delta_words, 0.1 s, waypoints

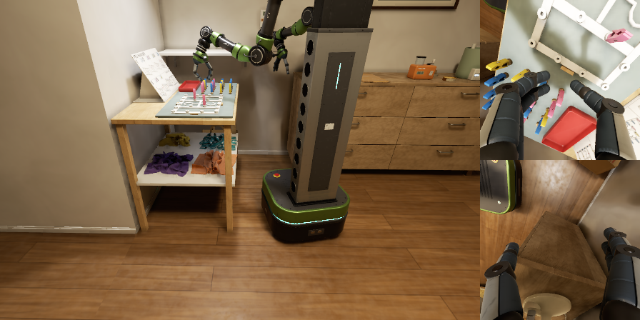R 307 321 1966, 6 100 3, -50 0 86, 126, tips 0 -75 146, 12 74 147, -12 74 147. L -213 301 1586, 14 99 3, -91 14 -38, 31, tips 0 25 145, 12 -23 147, -12 -23 147. Base. Camera 1188, 0 48 88, 100 0 0

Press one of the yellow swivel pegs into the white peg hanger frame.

R right 0 tipaway 0 L left 16 away 67 tipright 1 open 1t500500500i500499500m500499500 B501500500
